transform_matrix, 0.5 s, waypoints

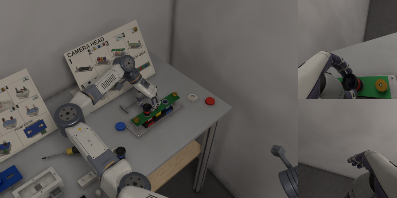R 519 42 274, 0 0 -100, 100 0 0, 96, tips 15 -12 123, 21 106 124, 4 106 125, -13 107 122, -28 104 102. L 251 665 114, 1 0 -100, -79 61 -1, 33, tips 14 -22 124, 24 -70 125, 6 -70 125, -10 -42 57, -22 -42 51. Base. Camera -17 -206 1097, 21 67 -72, 95 -30 0
right matrix: 0.001 1.000 0.000 0.519 1.000 -0.001 0.000 0.042 0.000 0.000 -1.000 0.274; gripper: 0.096; thumb: 0.015 -0.012 0.123; index: 0.021 0.106 0.124; middle: 0.004 0.106 0.125; ring: -0.013 0.107 0.122; little: -0.028 0.104 0.102
left matrix: -0.610 -0.793 0.006 0.251 -0.793 0.610 -0.003 0.665 -0.001 -0.007 -1.000 0.114; gripper: 0.033; thumb: 0.014 -0.022 0.124; index: 0.024 -0.070 0.125; middle: 0.006 -0.070 0.125; ring: -0.010 -0.042 0.057; little: -0.022 -0.042 0.051
base: 0.000 0.000 0.000

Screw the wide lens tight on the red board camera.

right matrix: 0.001 1.000 0.000 0.519 1.000 -0.001 0.000 0.042 0.000 0.000 -1.000 0.275
left matrix: -0.420 -0.907 0.001 0.251 -0.907 0.420 0.005 0.665 -0.005 0.001 -1.000 0.114; gripper: 0.040; thumb: 0.014 -0.018 0.124; index: 0.024 -0.074 0.125; middle: 0.006 -0.074 0.125; little: -0.021 -0.042 0.051
